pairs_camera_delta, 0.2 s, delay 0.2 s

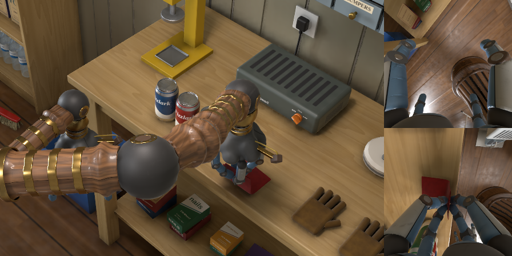R 114 114 1638, 1 65 76, -99 9 -6, 10, tips 0 -14 179, 15 2 180, 1 15 179, -14 0 178. L -320 136 1870, -4 69 72, 74 51 -45, 195, tips 0 110 179, 110 0 179, 0 -110 179, -110 0 179. Camera 2199, 4 -69 -72

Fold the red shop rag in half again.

R: position x=+20 y=-20 z=+13 rotation rx=-11.3 ry=-6.4 rz=+6.0 grip=-3 thumb thumb_x=+0 thumb_y=+1 thumb_z=+0 index index_x=-4 index_y=-2 index_z=-2 middle middle_x=-1 middle_y=-2 middle_z=-1 ring ring_x=+0 ring_y=+1 ring_z=+0 | L: position x=+0 y=+0 z=+0 rotation rx=+0.0 ry=+0.0 rz=-0.1
